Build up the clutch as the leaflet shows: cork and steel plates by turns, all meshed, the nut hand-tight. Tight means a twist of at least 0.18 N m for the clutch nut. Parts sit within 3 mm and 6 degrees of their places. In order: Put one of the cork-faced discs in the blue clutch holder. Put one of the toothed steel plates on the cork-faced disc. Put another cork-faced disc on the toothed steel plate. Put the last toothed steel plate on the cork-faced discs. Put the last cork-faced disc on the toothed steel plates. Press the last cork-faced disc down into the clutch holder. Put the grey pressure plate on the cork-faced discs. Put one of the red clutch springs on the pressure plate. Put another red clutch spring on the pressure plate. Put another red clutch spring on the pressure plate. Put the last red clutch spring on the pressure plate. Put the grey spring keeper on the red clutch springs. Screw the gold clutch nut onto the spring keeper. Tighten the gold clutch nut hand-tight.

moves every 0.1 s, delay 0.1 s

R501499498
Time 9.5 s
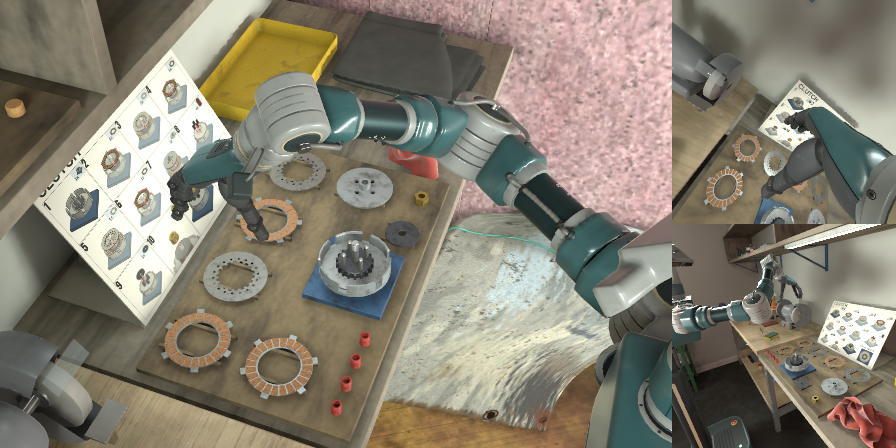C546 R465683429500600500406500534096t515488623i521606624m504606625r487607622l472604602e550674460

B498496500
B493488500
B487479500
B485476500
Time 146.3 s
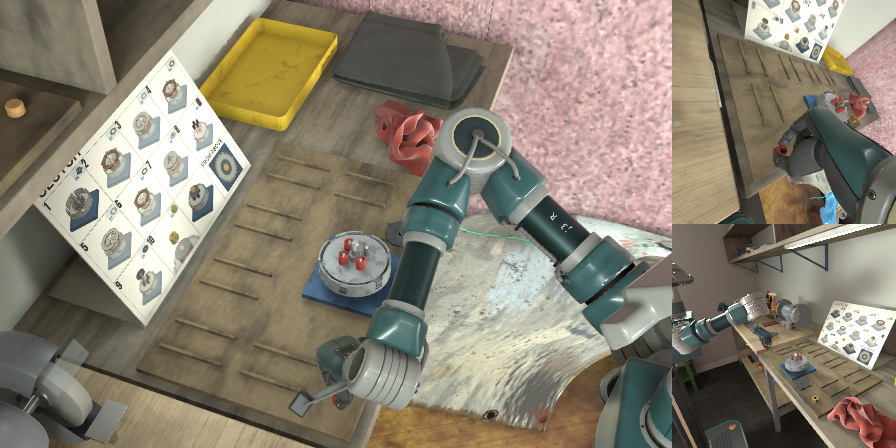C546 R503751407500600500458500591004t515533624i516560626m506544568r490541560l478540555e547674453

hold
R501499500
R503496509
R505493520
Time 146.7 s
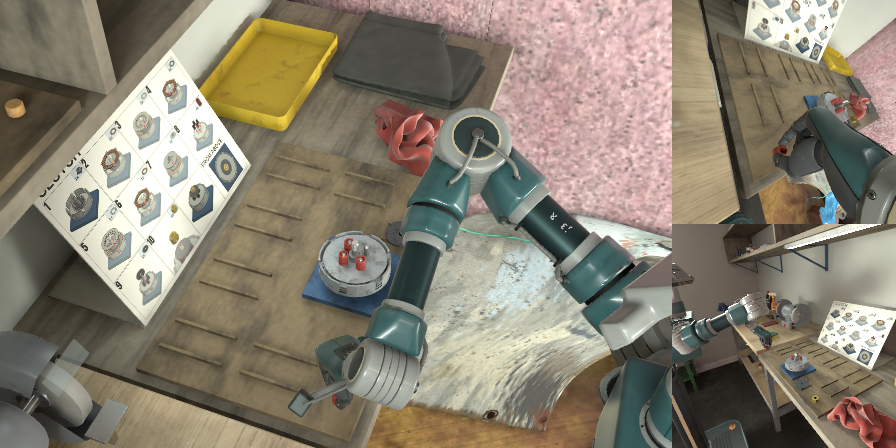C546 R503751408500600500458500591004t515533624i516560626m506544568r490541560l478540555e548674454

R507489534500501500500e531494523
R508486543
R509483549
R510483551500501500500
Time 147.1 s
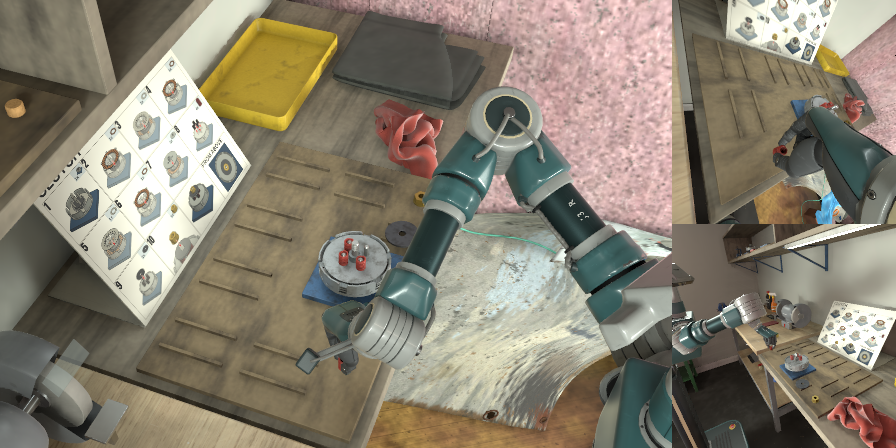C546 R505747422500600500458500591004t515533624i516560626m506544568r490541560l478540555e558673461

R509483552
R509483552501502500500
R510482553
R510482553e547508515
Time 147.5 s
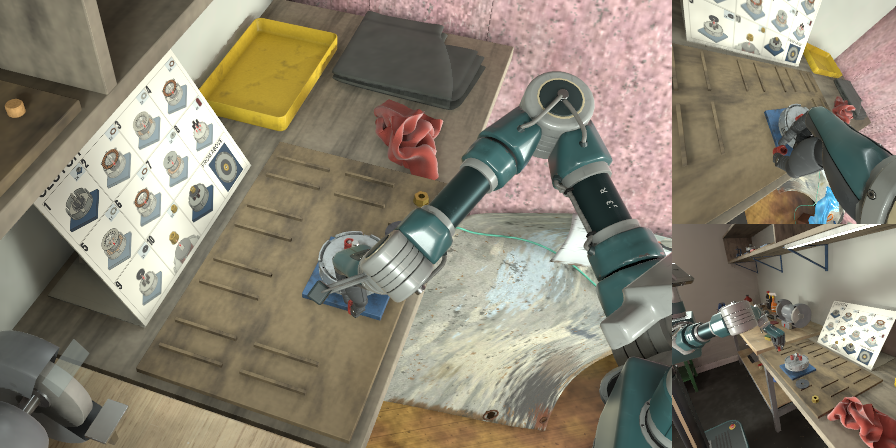C546 R508740443500600500460500592004t515533624i516560626m506544568r490541560l478540555e578675472

R510483553m500500499l501500499
R509484551500501501500t501507498i501493498r500500499
R509488546m500500498
R507495537501501500500r500501499l500500499
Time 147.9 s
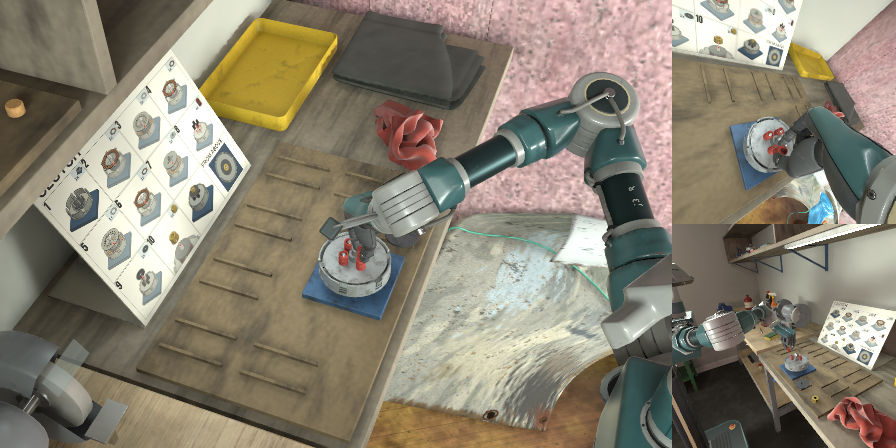C546 R512733465500600499461500592003t515533624i516559626m506544568r490541560l479540554e596679477

R504508521501501500500t500506499i501494498m500500499
R502517507t500505499
R501515500m500500501r500500501l500500501
Rt501506499i501495499
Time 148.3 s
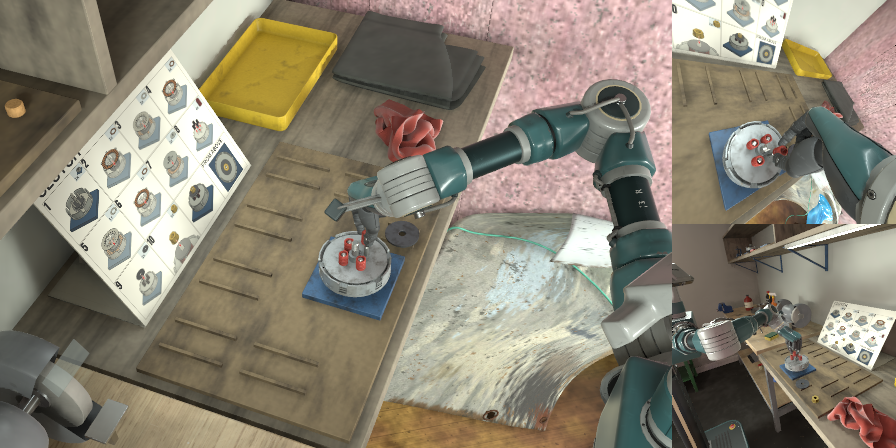C546 R513738473500600500462500592004t515533625i516559625m506544567r490542559l478540554e601684479

R501500498i500495499
hold
hold
hold
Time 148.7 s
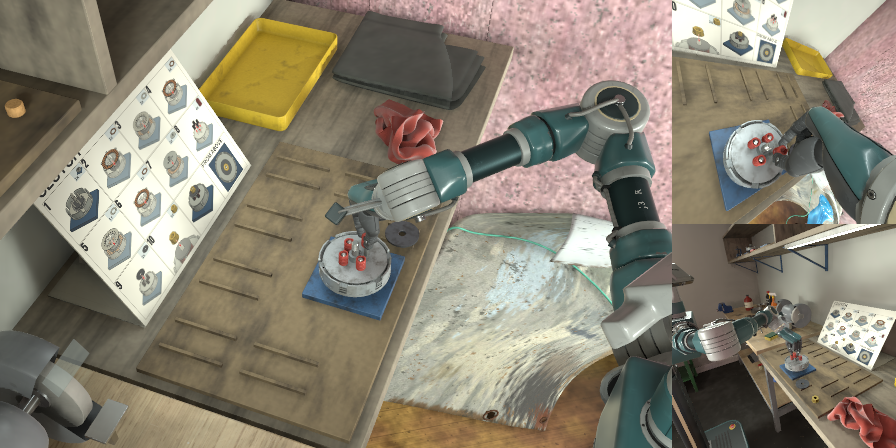C546 R513738473499600500462500592003t515533625i516560626m507544567r490542560l478540555e601684479

hold
R501501499500500499500
R501503500499500499500
R501505500
R501507500
R501508499
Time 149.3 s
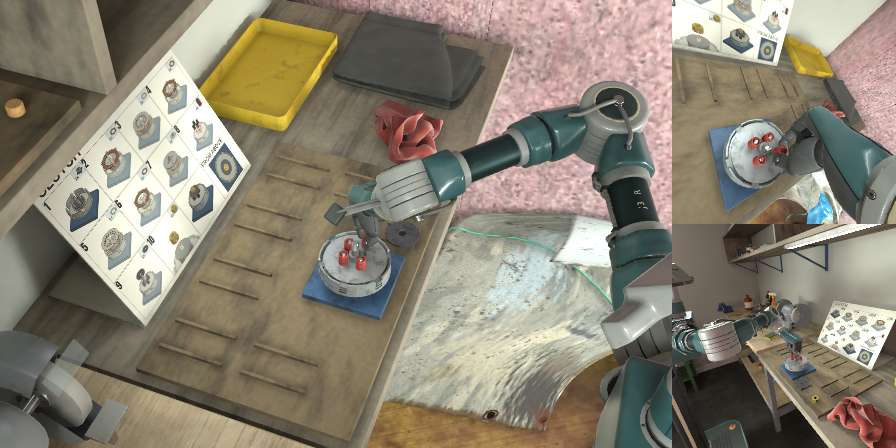C546 R514739473501600499462501592003t515533625i515560626m507544567r490542560l478540555e601684479

R501510499
R500510498e500500500
R501509498
R500504498
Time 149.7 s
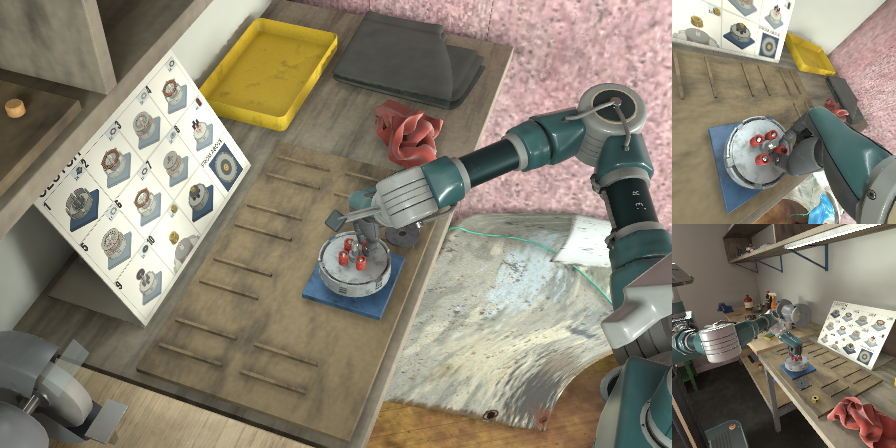C546 R514743474500600499462501592003t515533625i516560626m507544567r490542560l478540555e601685479

hold
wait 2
Rt500503499i500497499
R501498499t501500500i500499500
Rt500499500i500501500
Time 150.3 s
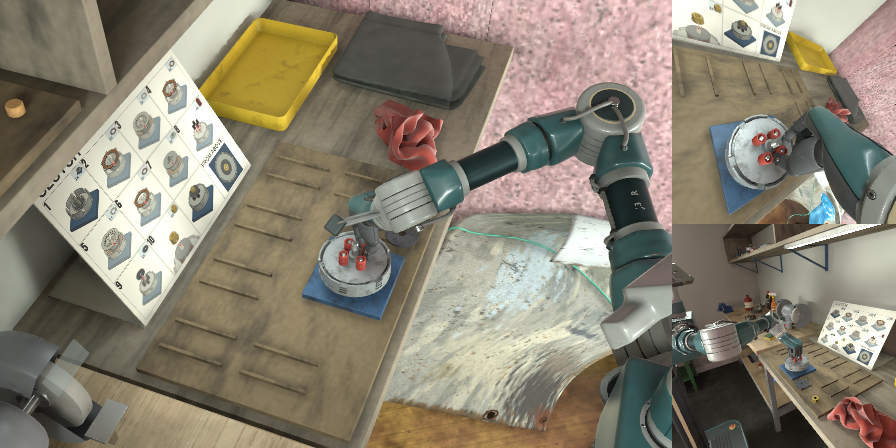C546 R514745473500600499462501592003t515533625i515560626m507544567r490542560l478540555e601685479

R501497499500499500500t500498500i500502500
R504496503500496500500t500498500i500502500
R508495508500491500500t500497500i500503500
R514498514500486500500t500493500i499508500m500500502r500500502l500500502e532522503
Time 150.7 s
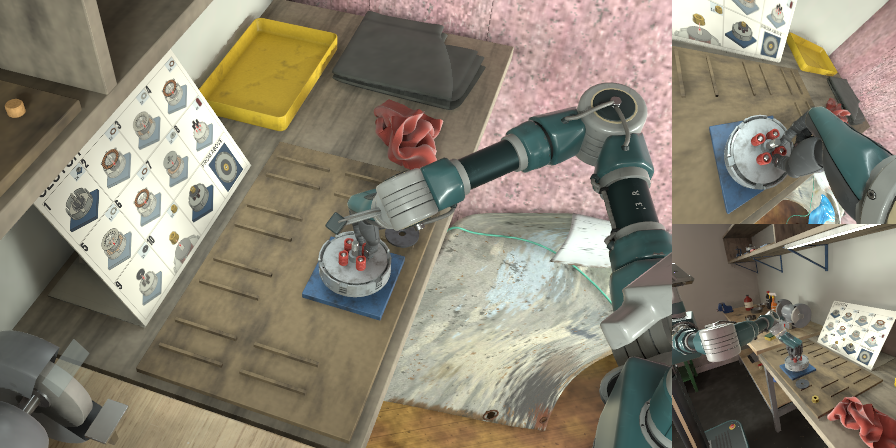C546 R514744474501600499460501592007t515531625i516561626m507544568r490542560l478540555e602685479

R517502518500482500500t500488499i500512499r500498503l501499503
R518505521500480500500t500485499i500516499m500500502r500498503l501498503
R517505520500480501500t500483500i500517500m500500502r500499503l501499503
R517505520500480501500t500482500i500518500m500500505l500500502
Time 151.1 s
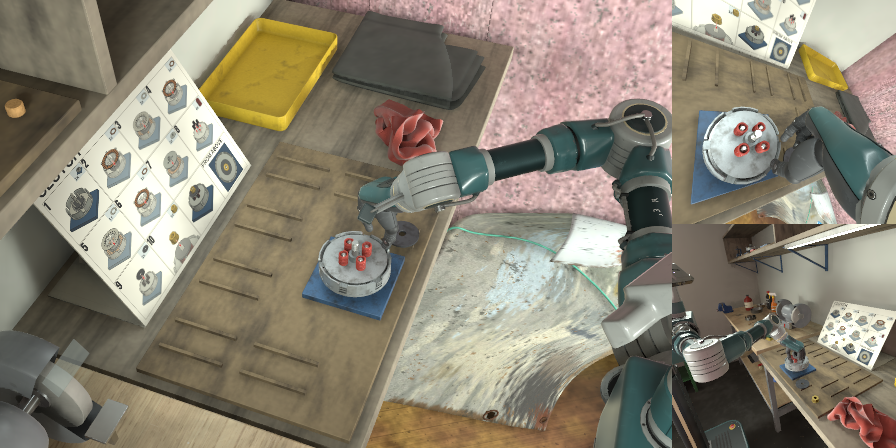C546 R520744481501600499440501580023t515520624i515573625m507544569r490540563l479539557e616694480

R518505520500479501500i500513500r500500502
R518505520501479501500
R517506519501480500500
R514510515500482500500
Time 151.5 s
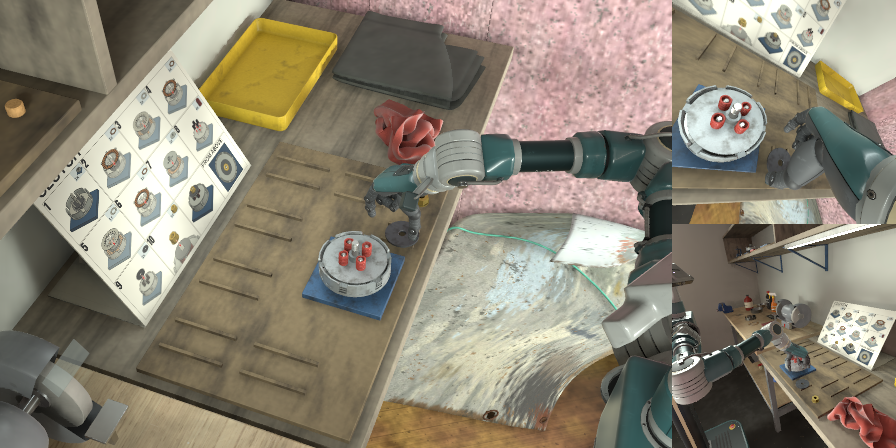C546 R527746490500600499420500560049t515503624i515591625m507544574r490540565l479539559e630702477

R510513511500485500500
R506510506500491501500
hold
hold
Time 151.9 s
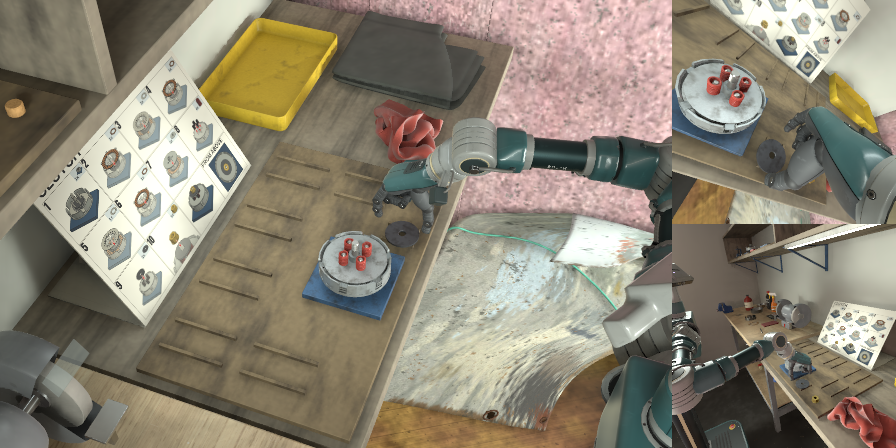C546 R531751495500600500409500542051t515502624i515592625m507544574r490540566l479539559e635706475

hold
hold
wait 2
R502510500t500503500i500498500
R502521501501500499500t500511501i500490501m500500498r500501499l500500499
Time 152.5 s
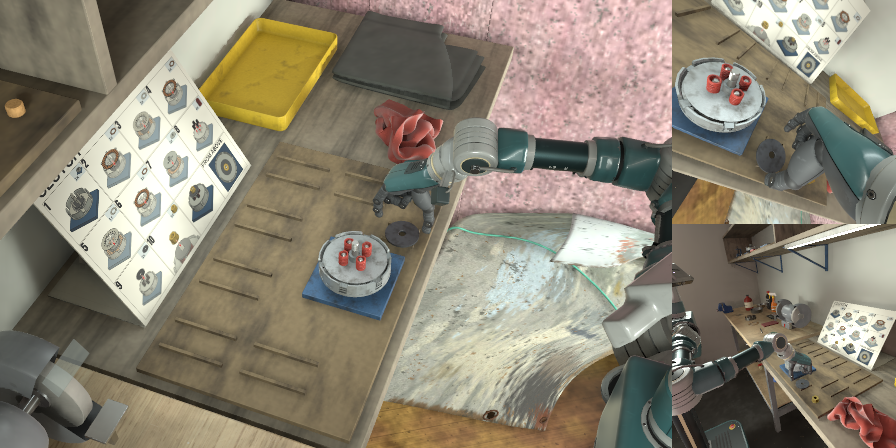C546 R531751495500600500409500542051t515502624i515592625m507544574r490540566l479539559e635706475

R503526501t500504500i500497500m499500500r500500501l500499500
R501520500t500499500i500501500
R501511499m500500501l500500501
hold
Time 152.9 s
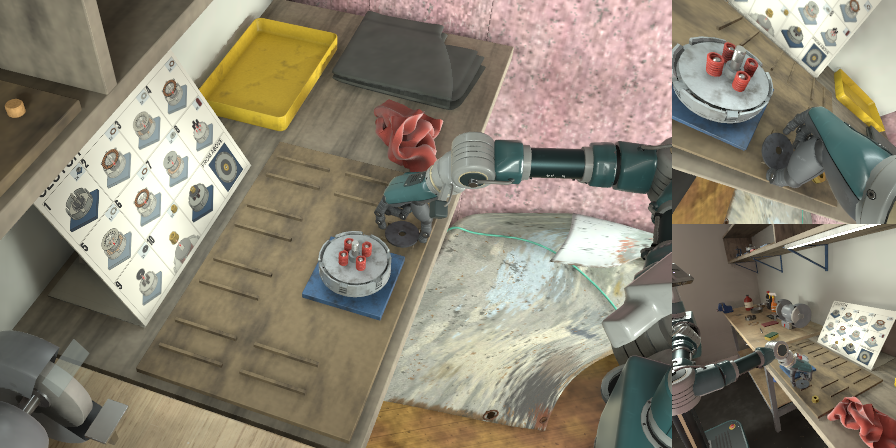C546 R531760496501600500409501542043t515507625i515587626m506544574r490540566l479539559e635706475

hold
hold
Rt500505500i500496500
hold
hold
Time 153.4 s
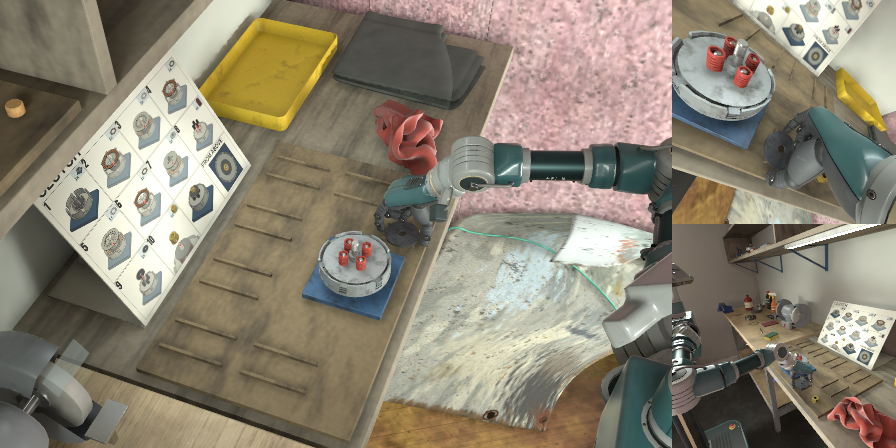C546 R531761496501600500409500542044t515506625i515588626m506544574r490540566l478539560e635706475

Rt500504500i500496500
Ri500496500
Rt500503500
Rt500499500i500500499
Rt500504500i500496500m500500499r500500499l500500499
Rt500509500i500491500m500500497r500500497l501500497
Rt500511499i500489500
Rm500500497r500500497
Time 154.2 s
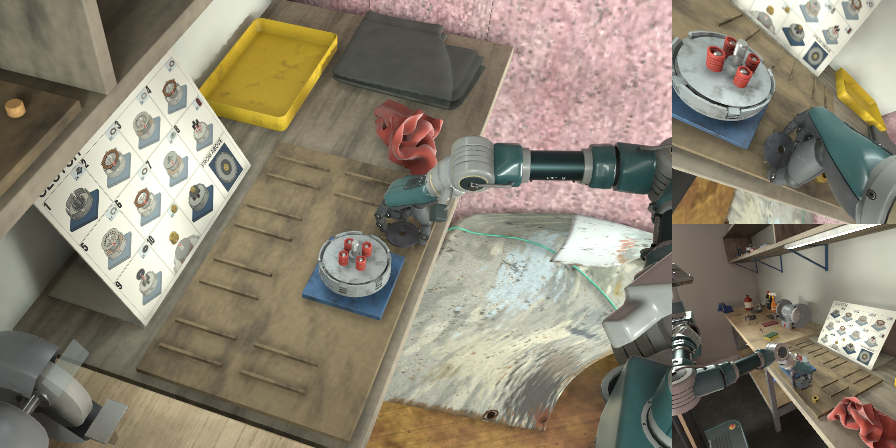C546 R531761496501600500409500542038t515511625i515583625m506544573r490540565l479539559e635706475

Rt500512499i501488499m500500497r500500497l501500497
Rm500500497
Rm500500497r500500497
R500496499t501512499m500500497r500500497l500500498
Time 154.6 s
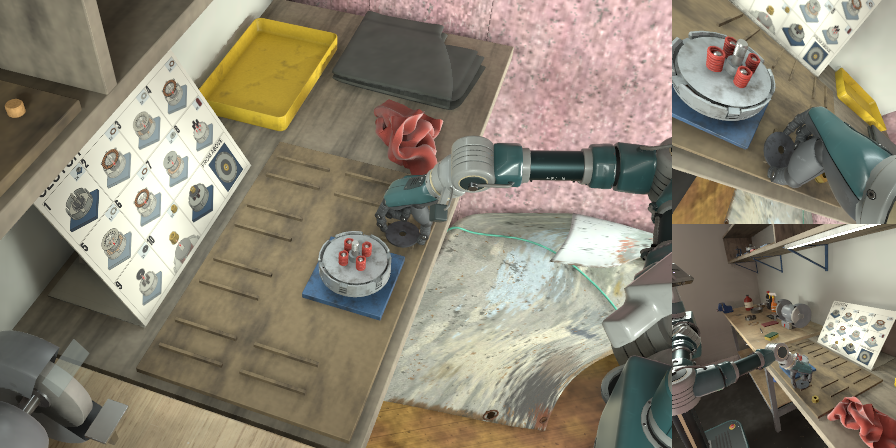C546 R531761496501600500409500542037t515512624i515583626m506544569r491540562l479539555e635706475

R500491499
R500485499m500500497r499501497l500501498
R500480499
R500481499m500500497l500501499
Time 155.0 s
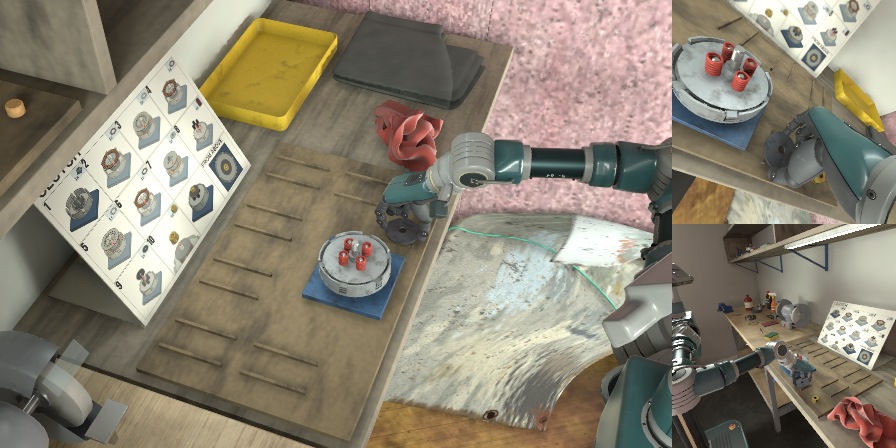C546 R531757496501600501409500542037t515512625i515582626m506544565r490540558l479540553e635706475

R500488498
Rm500501498r500501499l500501499
hold
hold
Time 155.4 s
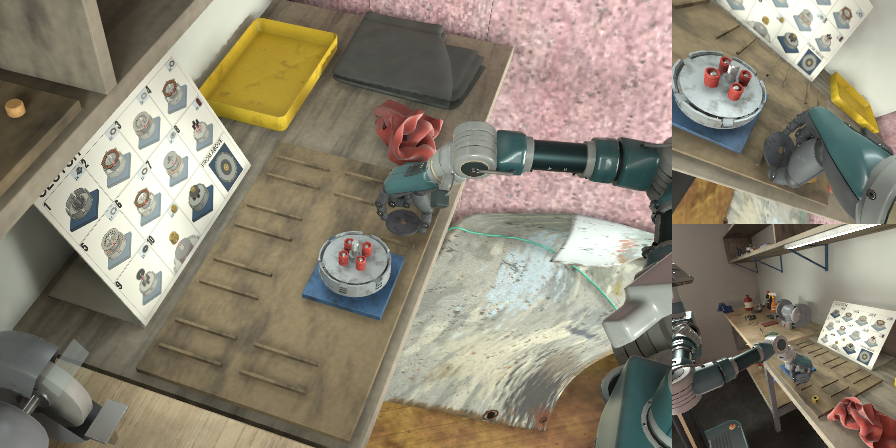C546 R531753496501600500409500542037t515512625i515582626m506545563r490541557l478541552e635706475

R499490497500502500500r500501499l500501499
R496481494500505500500
R489474486500510500500
R483475479500514500500r500502499
R477478473500517500500
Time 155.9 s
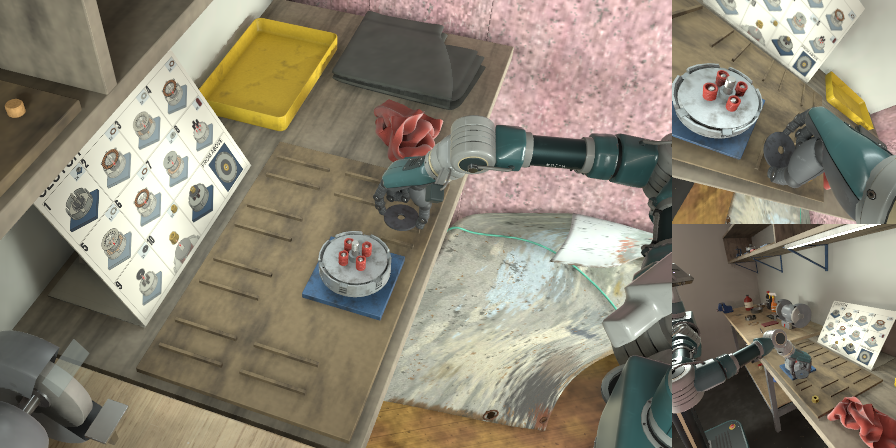C546 R529747494501600500412501548037t515512625i515582626m506545562r490542556l478542551e633704476

R475482470500518500500
R474483468500518500500
R475483469501518500500
R476483469501518500500e458473503
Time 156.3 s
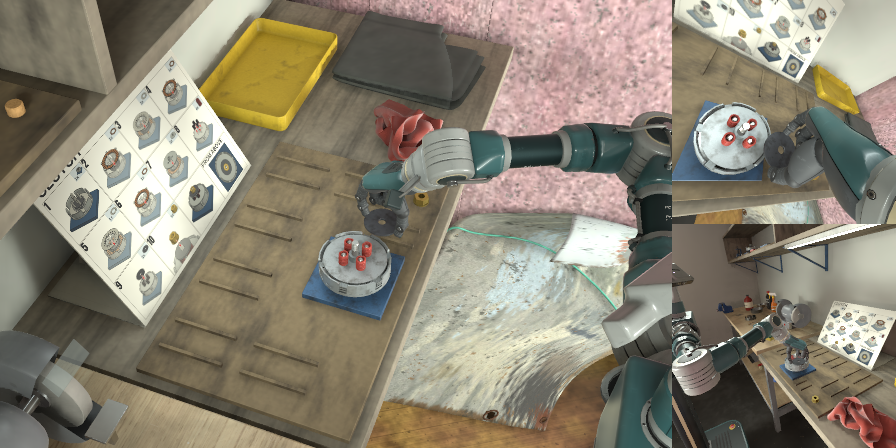C546 R518739482500600500428500570037t515512625i515582626m506545562r490543555l478542551e616694480

R477486471500517500500
R482495478500514500500
R489505486500509500500
R496507493500505500500
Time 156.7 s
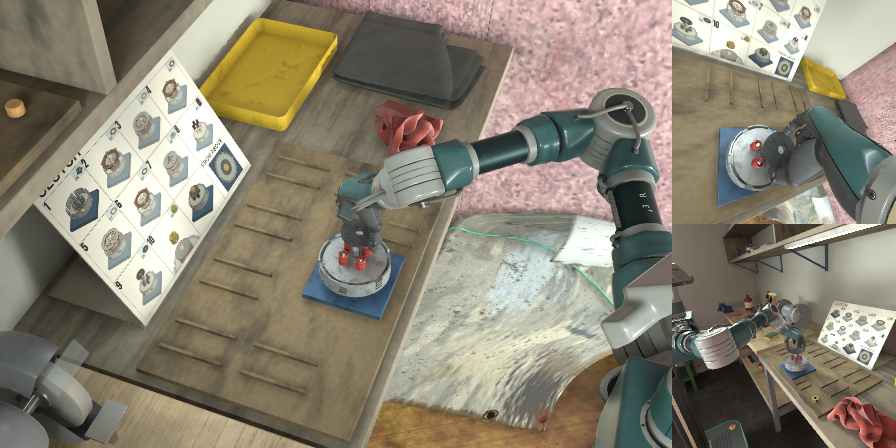C546 R510735472500600500444500583037t515512625i515582626m506545562r490543555l478542551e603687480

hold
hold
hold
hold
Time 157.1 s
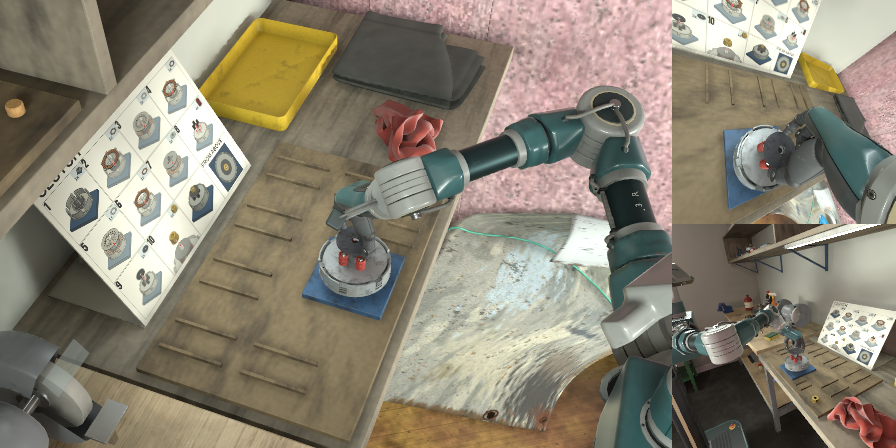C546 R509737471500600500447500585037t515512625i515582626m506545562r490543555l478542551e600686480

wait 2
R501501500
R501503501501499501500
R501505501
R501505499
R501506498
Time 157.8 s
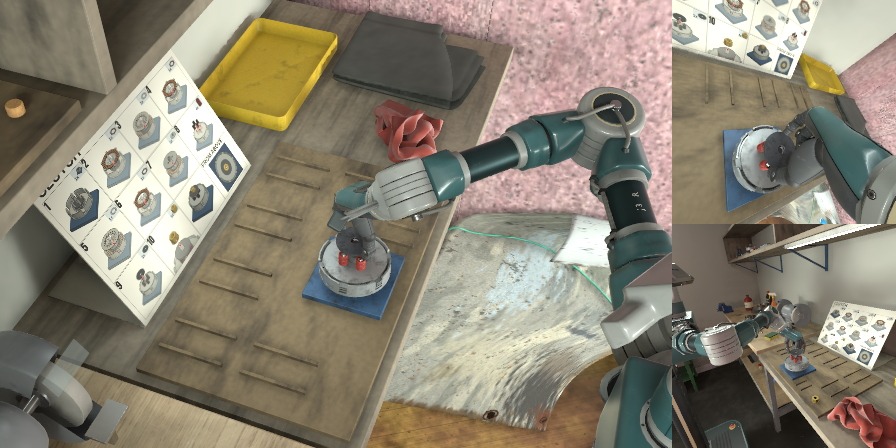C546 R509738471500600501447499584037t515512625i515582626m506545562r490543555l478542551e601687480

R501507498
R501508499
R501507499
hold
